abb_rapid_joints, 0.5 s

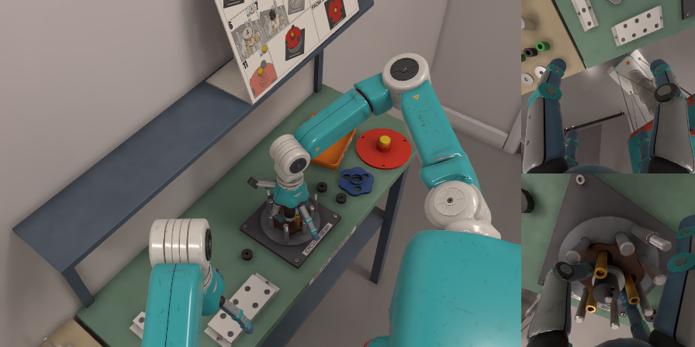R joints 67 88 -80 117 -91 70 -7, 379 -400 49, 0 0 -100, -63 -77 0, 38, tips 0 -26 123, 96 0 109, 0 25 124, -96 0 109. L joints 116 32 -74 81 -63 97 -15, 419 17 322, 0 0 -100, 0 -100 0, 126, tips 0 73 123, 73 0 123, 0 -73 123, -73 0 123. Torso joints 457. Camera 197 328 1100, 21 -61 -77, -96 -27 -5
T_ROB_R: MoveAbsJ [66.5,88.3,-79.8,117.5,-90.5,69.7,-7.0], vmax, fine, tool0;
T_ROB_R: g_MoveTo 38.0;
T_ROB_R: Set_thumb [0.0,-25.9,123.3];
T_ROB_R: Set_index [96.0,0.0,108.6];
T_ROB_R: Set_middle [0.0,25.5,123.6];
T_ROB_R: Set_ring [-95.8,0.0,108.6];
T_ROB_L: MoveAbsJ [115.5,32.4,-74.4,80.9,-63.5,97.5,-14.7], vmax, fine, tool0;
T_ROB_L: g_MoveTo 126.1;
T_ROB_L: Set_thumb [0.0,72.7,123.1];
T_ROB_L: Set_index [72.8,0.0,123.1];
T_ROB_L: Set_middle [0.0,-72.8,123.1];
T_ROB_L: Set_ring [-72.8,0.0,123.1];
Set_torso [456.9];

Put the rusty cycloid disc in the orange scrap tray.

T_ROB_R: MoveAbsJ [67.3,88.9,-79.2,117.6,-89.4,70.8,-7.3], vmax, fine, tool0;
T_ROB_R: g_MoveTo 20.8;
T_ROB_R: Set_thumb [0.0,-11.4,116.9];
T_ROB_R: Set_index [86.8,0.0,116.1];
T_ROB_R: Set_middle [0.0,5.1,114.3];
T_ROB_R: Set_ring [-87.1,0.0,116.0];
